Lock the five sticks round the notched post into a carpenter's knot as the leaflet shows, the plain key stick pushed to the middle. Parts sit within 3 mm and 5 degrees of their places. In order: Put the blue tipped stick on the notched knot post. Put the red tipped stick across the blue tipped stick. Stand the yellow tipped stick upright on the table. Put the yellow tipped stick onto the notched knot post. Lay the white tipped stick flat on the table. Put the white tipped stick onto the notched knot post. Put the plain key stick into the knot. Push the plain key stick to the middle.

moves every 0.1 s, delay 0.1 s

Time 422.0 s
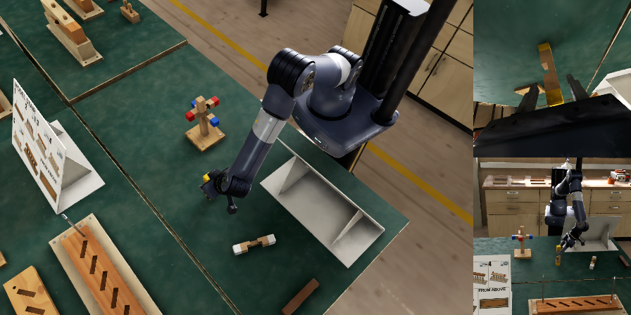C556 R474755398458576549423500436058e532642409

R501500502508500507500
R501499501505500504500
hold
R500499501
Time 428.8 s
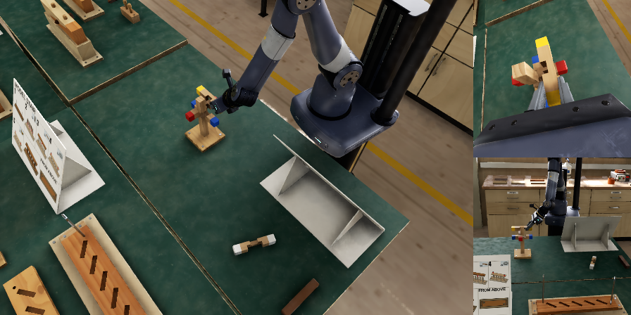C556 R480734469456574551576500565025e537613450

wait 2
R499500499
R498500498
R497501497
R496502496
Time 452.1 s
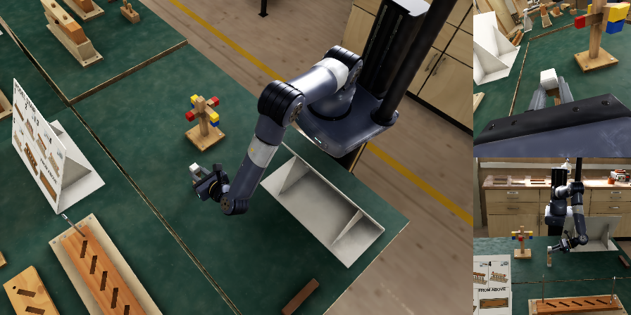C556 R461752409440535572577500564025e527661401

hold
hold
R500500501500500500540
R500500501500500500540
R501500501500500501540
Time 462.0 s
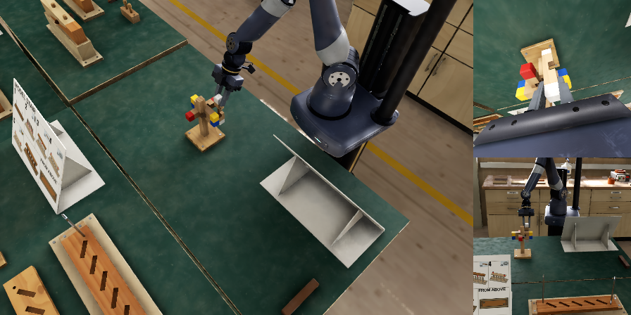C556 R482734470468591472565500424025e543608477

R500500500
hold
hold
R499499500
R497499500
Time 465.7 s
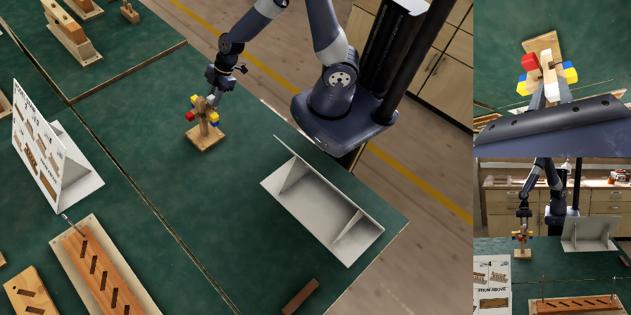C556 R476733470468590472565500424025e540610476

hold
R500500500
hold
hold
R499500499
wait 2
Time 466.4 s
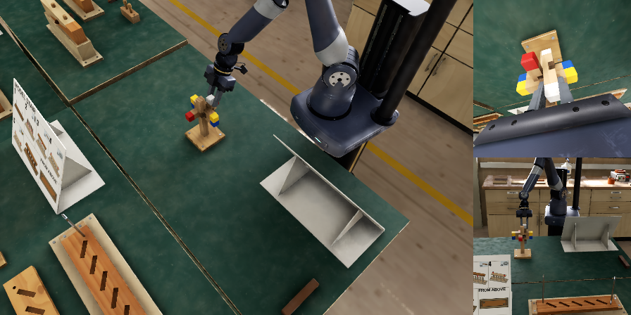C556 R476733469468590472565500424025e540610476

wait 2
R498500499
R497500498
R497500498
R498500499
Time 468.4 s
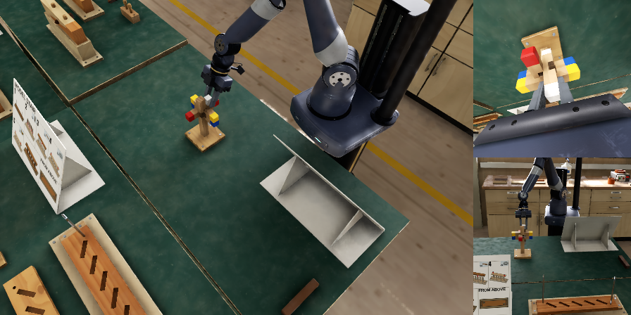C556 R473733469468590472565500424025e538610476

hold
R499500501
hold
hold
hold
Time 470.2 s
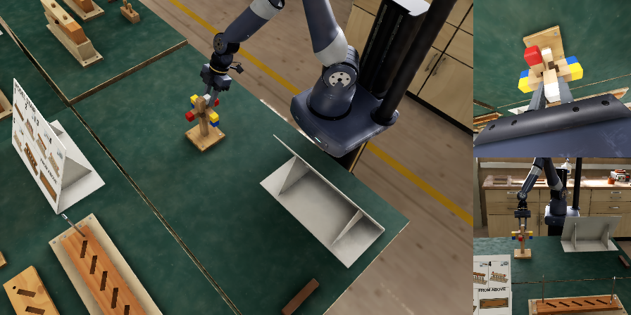C556 R472733470468590472565500424025e538611477

R499500502
R498500502
hold
R499500501500500500500
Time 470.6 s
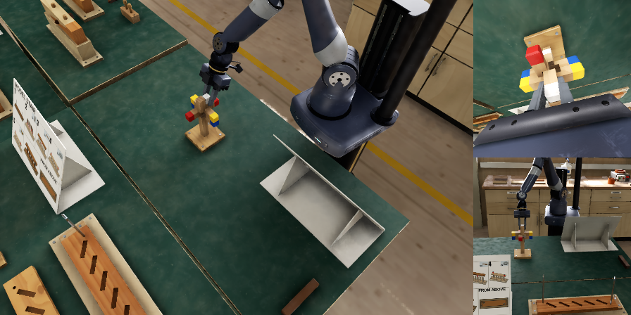C556 R472733471468590472565500424025e538611477

hold
hold
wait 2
R499500501
hold
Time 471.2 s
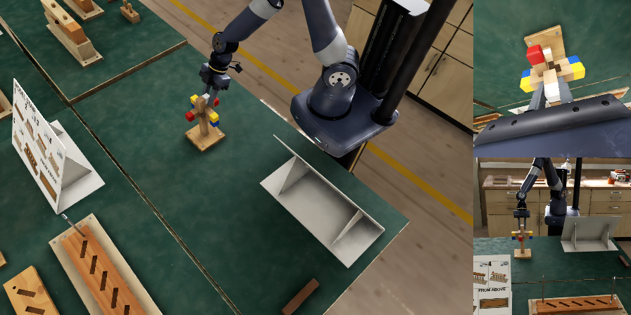C556 R471733471468590472565499424025e537611477

hold
hold
hold
hold
R500500500500500500523
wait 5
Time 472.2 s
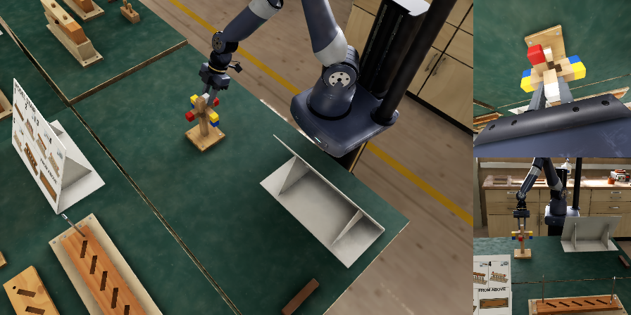C556 R471733471468590472565499424029e537611477

hold
hold
hold
R502498501
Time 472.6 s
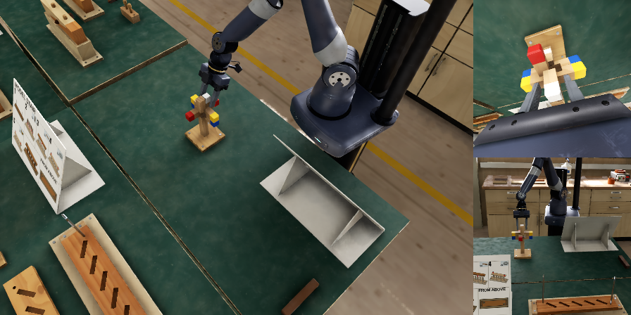C556 R471734471468590472565499424048e537611477

R504495503
R506492505
R508490506
R510488506
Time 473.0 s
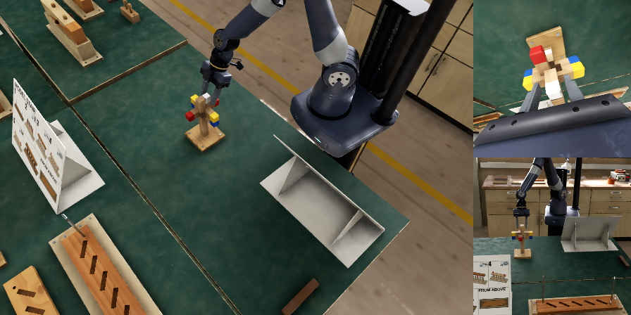C556 R473731473468590472565500424048e539610478

R511486506
R512486503
R513487499
R513488495
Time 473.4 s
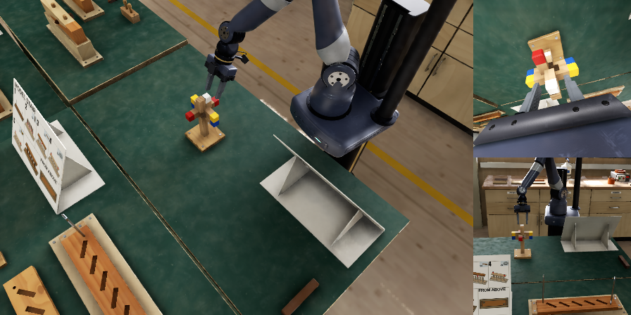C556 R477725474468590472565500424048e546607477

R513488493
R513490492
R511492492
R508494493
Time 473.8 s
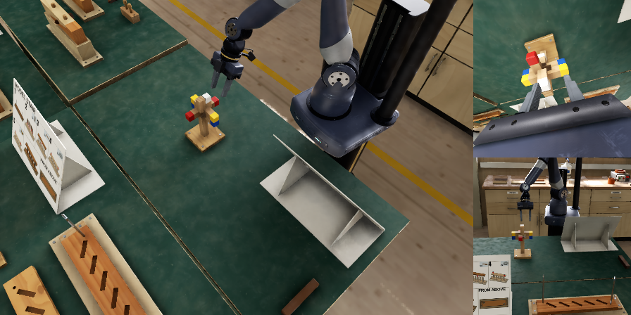C556 R483721471468590472565500424048e554603475

R505495496
R503497498
hold
hold
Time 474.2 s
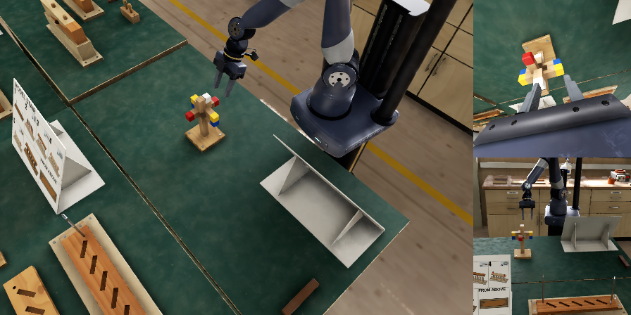C556 R485719470468590472565500424048e557602473

hold
R500501493501500499500
R500502485502500498500
R499504475503500497500
R499505467503500496500
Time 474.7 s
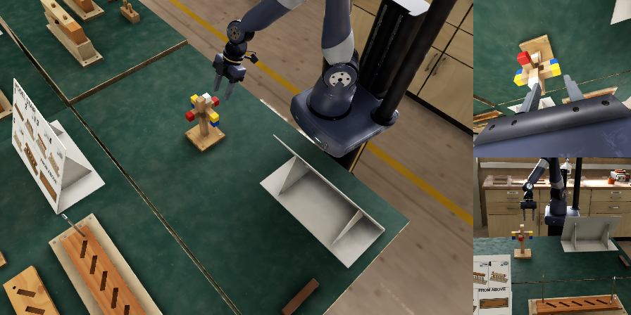C556 R485720465470592474565500424048e557602472

R499506459504500495500
R499507454505500494500
R499508452505500494500
R499508453505500494500
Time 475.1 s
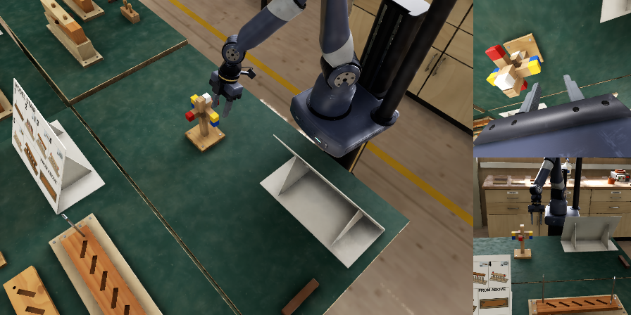C556 R484723447478595481565500424048e553603465

R499507453505500494500
R500507453504500494500
R503509453504500495500
R506510454504500495500
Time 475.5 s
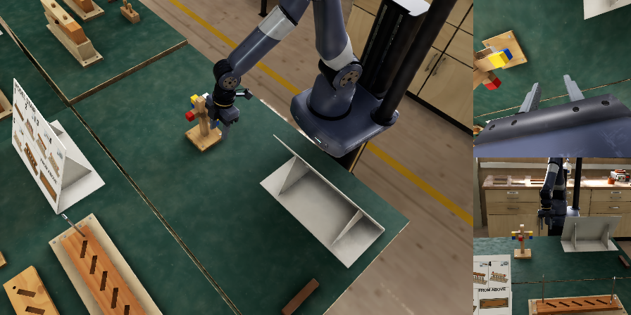C556 R484726426486598488565500424048e547607455

R511510457503500496500
R516511459502500497500
R522512459501500498500
R525514460501500498500
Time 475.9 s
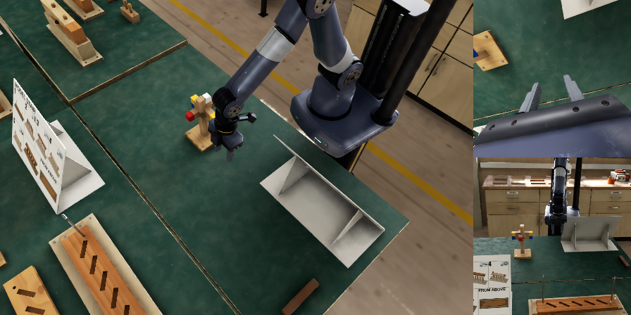C556 R489731407492599493565500424048e543611443

R525515461501499498500
R525515460501499498500
R525515461501500498500
R525515461501500498500
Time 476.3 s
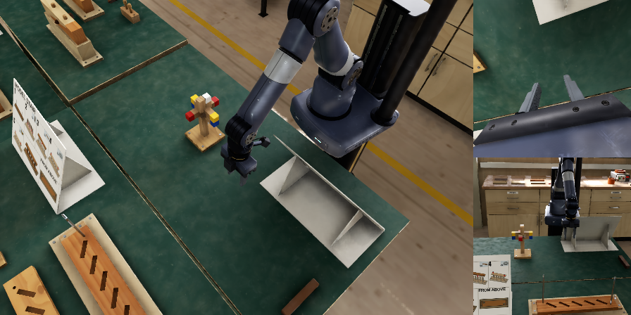C556 R500738389494600496566500424048e544615431

R526515461501500498500
R526514461501500498500
R525513462501500498500
R525513462501500498500
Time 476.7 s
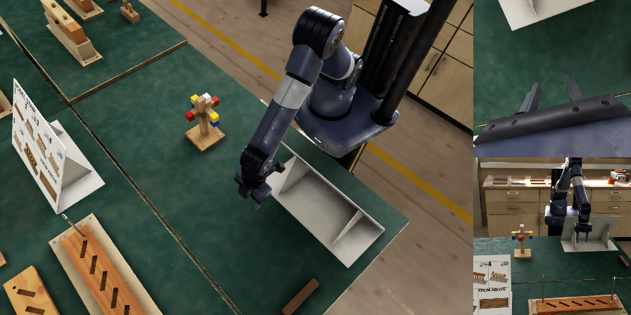C556 R511745372497600498565501424048e546622419

R527515462501500498500
R528515462
R528515463500500499500
R529516464
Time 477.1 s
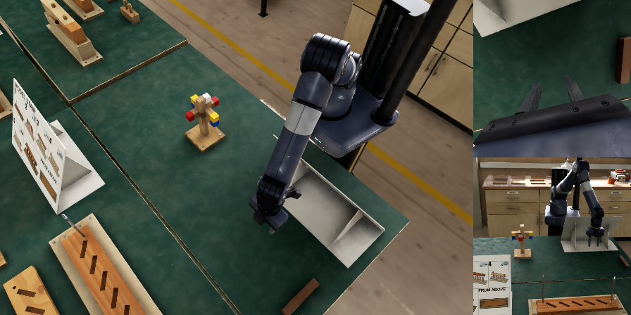C556 R522751354499600500565501424048e550630407

R530516466
R530516466
R530516466
R530515466
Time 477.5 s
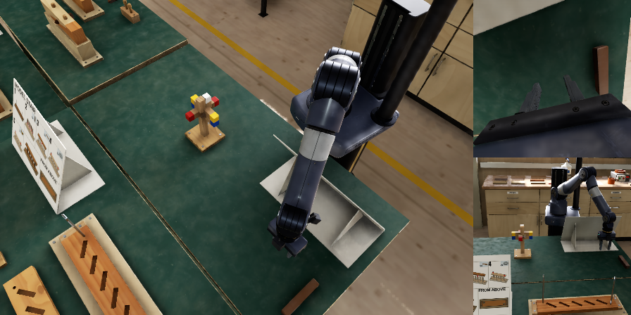C556 R535759339500600500565501424048e556639396

R531515465
R530515466
R527514469
R523512474
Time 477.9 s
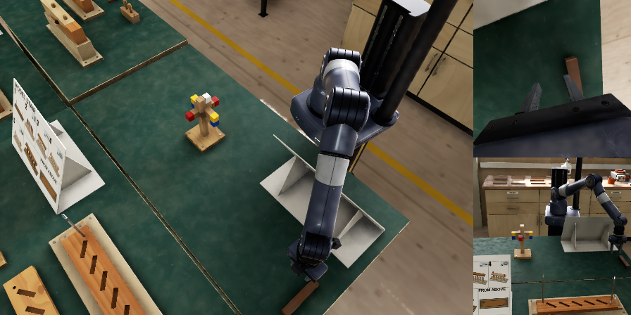C556 R548766323500600501565501424048e563651387

R517509480
R512506487
R506503494
hold
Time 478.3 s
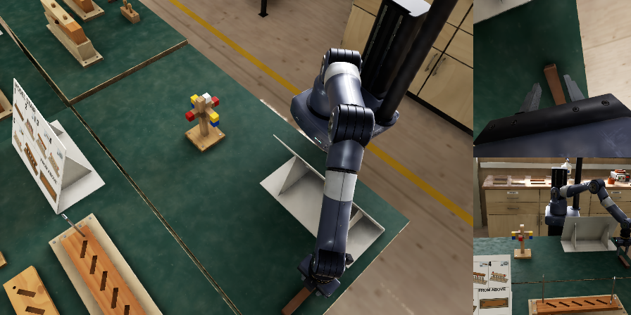C556 R555770315500600500565500424048e567660382

R500499501
hold
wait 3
R500498502
hold
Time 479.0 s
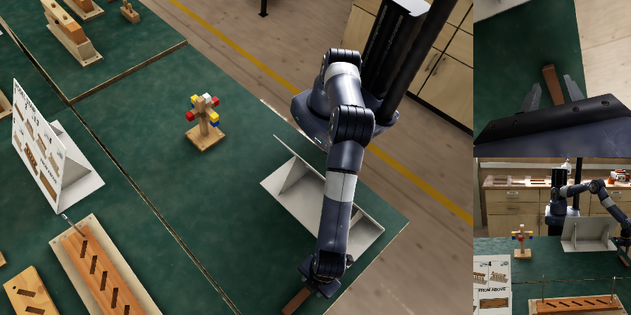C556 R555770315500600500565500424048e568661382

hold
hold
R500501501
R500504502500500500497
R500507502
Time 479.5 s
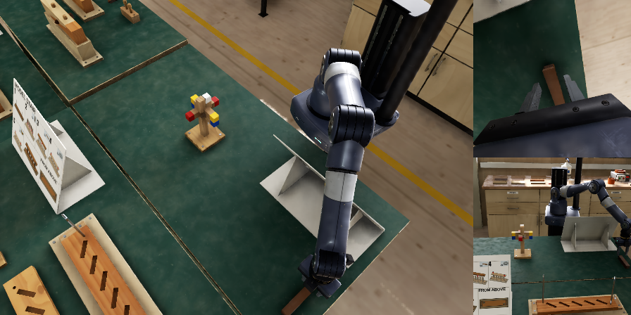C556 R555770315500600500565500424048e567660382

R500509502500500500497
R500511502
R500512502
R500511501
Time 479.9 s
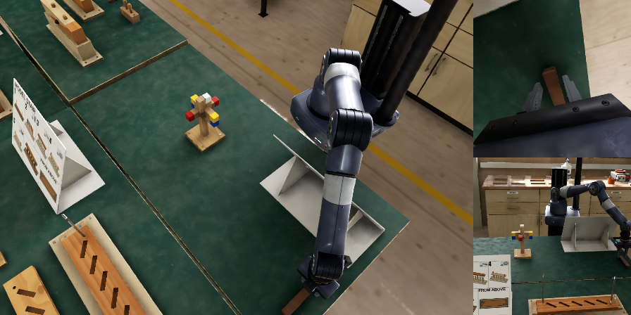C556 R555775316500600500565500424043e567663381

R501510501499500500497
R501507501
R500505502
hold
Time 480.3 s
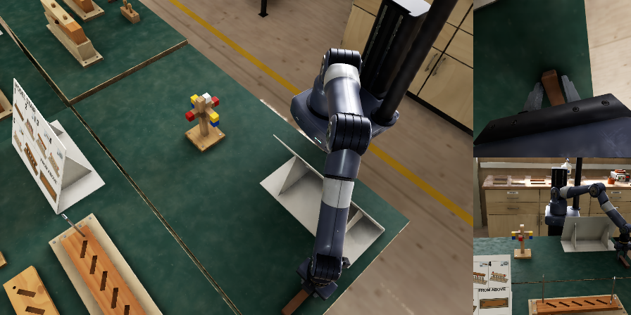C556 R555779316500600500565500424040e567666380

R500500501
R501499501500500500460
hold
hold
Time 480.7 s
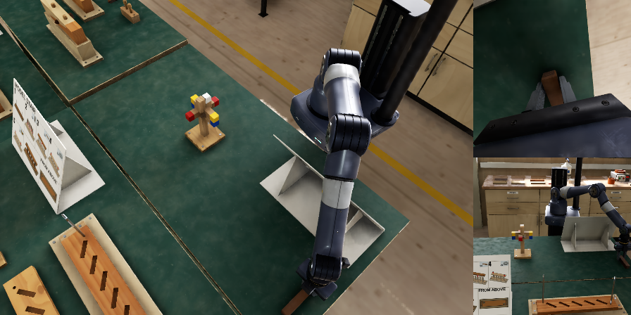C556 R555780316500600500565500424027e567667380

hold
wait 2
R498492503
R495485506
R491479511
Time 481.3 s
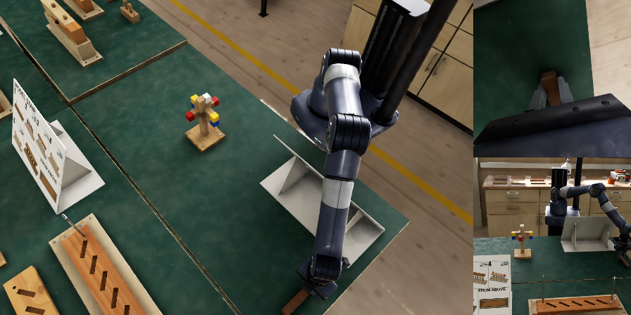C556 R555779316500600500565500424025e567666380

R487476517
R481476523
R476478529
R472481533
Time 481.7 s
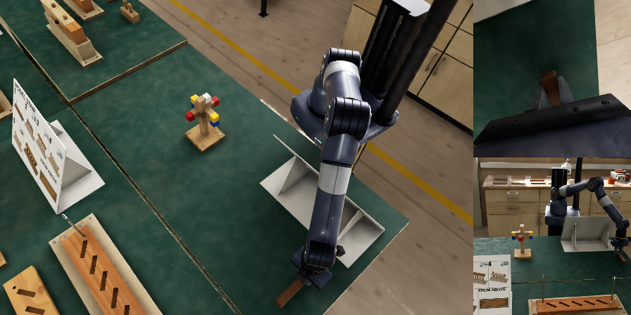C556 R549770323500600499565500424025e564655385

R471485536
R471487538
R471487538
R471486537
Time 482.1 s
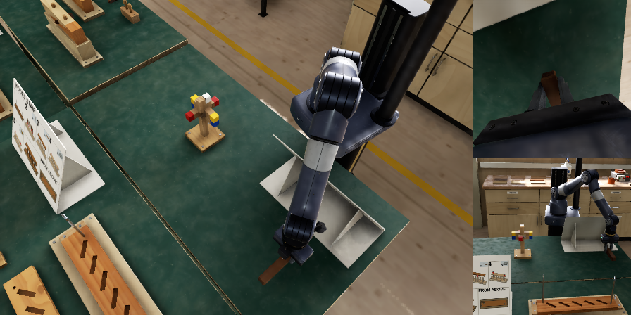C556 R537763338500600499565499424025e557643393

R471486537
R471486537
R471487538
R472488539
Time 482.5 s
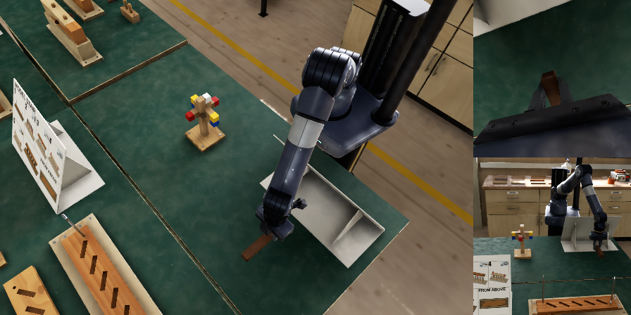C556 R524757354500600499565499424025e550634403

R473489539
R474491540
R475492541
R477492542
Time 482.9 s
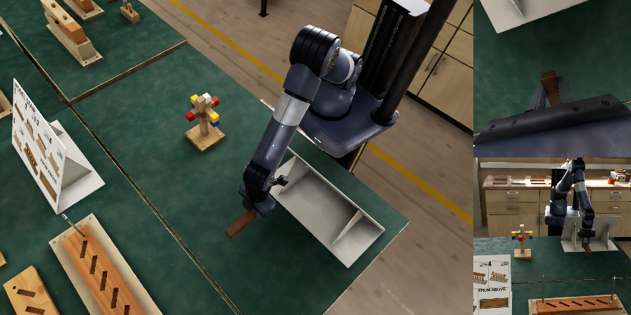C556 R512753370500600499565499424025e543628413

R477492542
R476493543
R476493544
R476493543
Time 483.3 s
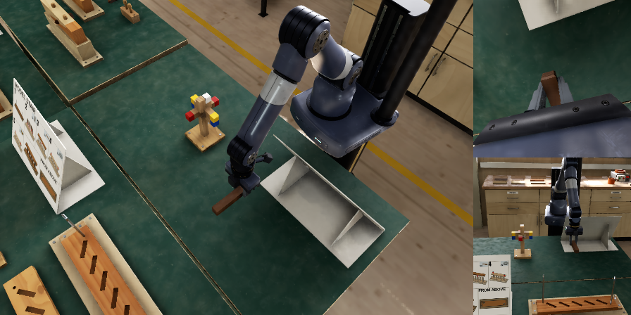C556 R501750389500600499565499424025e538623424

R477493543
R478493543
R481493543
R489495541
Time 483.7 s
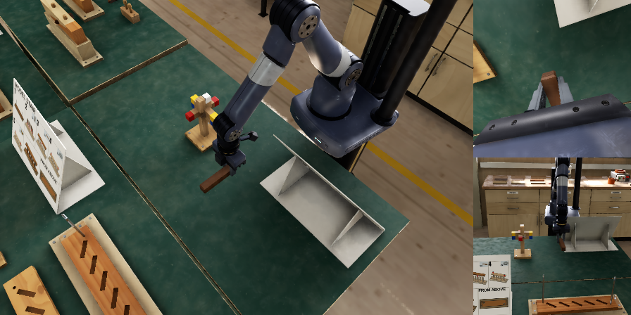C556 R491747407500600499565499424025e533620435

R499496540
R511497541
R520498540
R526499540
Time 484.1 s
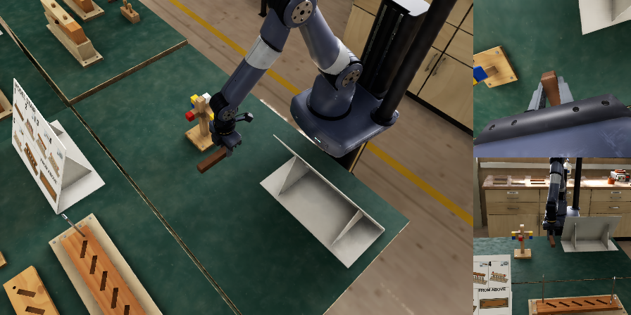C556 R490746425500600499565499424025e533617445

R529500540
R530500539
R530500539
R529500539
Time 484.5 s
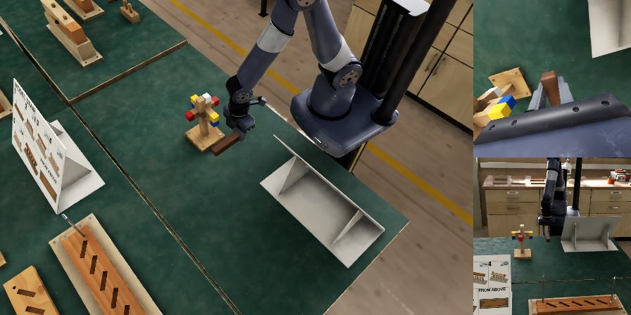C556 R502746442500600499565500424025e538611453

R528500540
R524499541
R519499542
R510499542
